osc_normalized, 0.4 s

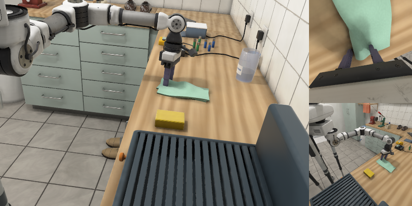R 787 -28 877, -12 -7 -99, -84 -52 14, 50. Camera 102 -737 1361, 57 64 -51, 78 -63 7

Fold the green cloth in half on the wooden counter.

[0.014, 0.004, -0.006, -0.017, 0.023, -0.002, 0.34]
